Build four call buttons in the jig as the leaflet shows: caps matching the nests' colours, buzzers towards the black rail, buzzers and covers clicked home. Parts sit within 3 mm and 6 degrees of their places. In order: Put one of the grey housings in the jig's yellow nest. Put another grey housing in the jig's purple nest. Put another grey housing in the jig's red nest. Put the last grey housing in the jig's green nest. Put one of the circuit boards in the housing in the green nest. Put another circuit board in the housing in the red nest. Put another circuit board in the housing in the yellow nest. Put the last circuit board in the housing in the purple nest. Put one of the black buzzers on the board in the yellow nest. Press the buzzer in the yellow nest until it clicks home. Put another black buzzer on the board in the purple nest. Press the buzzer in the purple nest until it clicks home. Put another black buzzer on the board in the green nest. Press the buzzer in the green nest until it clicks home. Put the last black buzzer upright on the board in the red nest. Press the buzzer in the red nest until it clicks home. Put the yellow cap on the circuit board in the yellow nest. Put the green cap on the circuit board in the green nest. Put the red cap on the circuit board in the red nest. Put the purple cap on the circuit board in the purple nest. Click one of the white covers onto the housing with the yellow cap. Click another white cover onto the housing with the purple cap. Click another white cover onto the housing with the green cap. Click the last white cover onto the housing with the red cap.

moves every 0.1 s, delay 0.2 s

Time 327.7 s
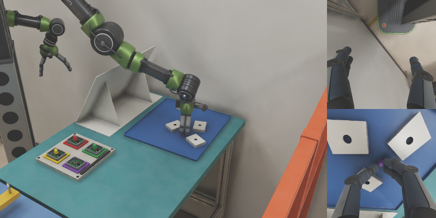C530 R524698559495600493487493401007t500488646i512512647m488511646e450599558 L362683674512599503403512477126t500575645i512426647m488426647e294594657

hold
Ri500495498
R499497500i500494498
R499495500
R498488499500499500500
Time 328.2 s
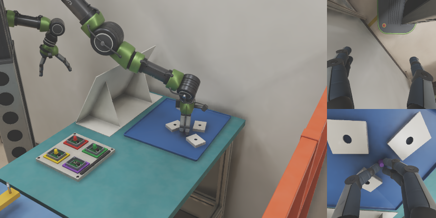C530 R524698559495600493487493401004t500490645i512512646m488508645e450599558 L362683674512599503403512477126t500575645i512426647m488426647e294594657

R497481495500498500500
R495478483500493500500
R492478469500488500500
R488481455500481500500
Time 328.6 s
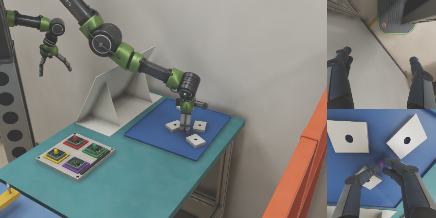C530 R524695558495600493488493401003t500489645i512512646m488508645e448601558 L362683674512599503403512477126t500575645i512426647m488426647e294594657

R486484446500477500500
R484487441500474500500
R482489440500473500500
R479491441499472501500
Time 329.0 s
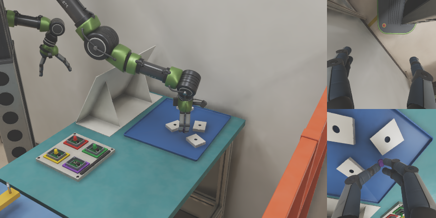C530 R521689546497600492506493400003t500489645i512512646m488508645e445602553 L362683674512599503403512477126t500575645i512426647m488426647e294594657

R478491443499472501500
R476492445499471501500
R473493446500470500500
R471494449499470499500
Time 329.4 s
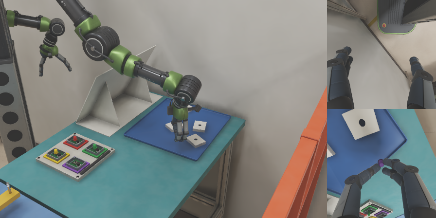C530 R515686526500600492537492407003t500489645i512512646m488508645e446599545 L362683674512599503403512477126t500575645i512426647m488426647e294594657

R469495451497469497500
R467496456493469494500
R465497460491468492500
R461497465491467493500
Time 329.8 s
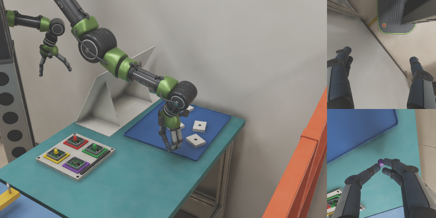C530 R506684508504600492566491425003t500489645i512512646m488508645e443600540 L362683674512599503403512477126t500575645i512426647m488426647e294594657

R458497468493466497500
R455498472495466502500
R453499476498466506500
R449499481501468509500
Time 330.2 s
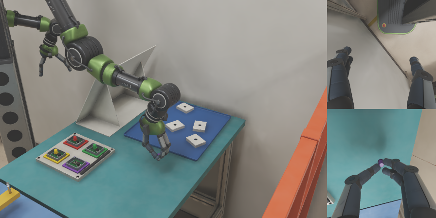C530 R492683494517598487589479460003t500489645i512512646m488508645e427609543 L362683674512599503403512477126t500575645i512426647m488426647e294594657

R446500486503469510500
R442501493503471509500
R439501499502472507500
R436502505501474504500
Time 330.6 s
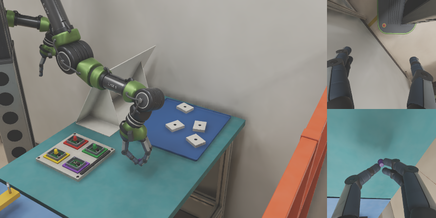C530 R477683489513599493599486491003t500489645i512512646m488508645e421612545 L362683674512599503403512477126t500575645i512426647m488426647e294594657

R435502510500475502500
R435503514500477501500
R437504517499479500500
R441505519499483500500
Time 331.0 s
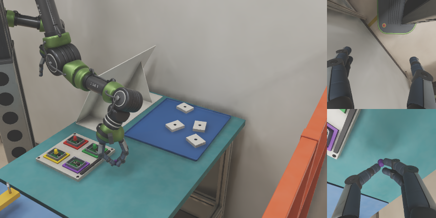C530 R457684489509600499597492521003t500489645i512512646m488508645e407617553 L362683674512599503403512477126t500575645i512426647m488426647e294594657

R446506520499487500500
R453506519500491501500
R459506518
R466507515500497501500
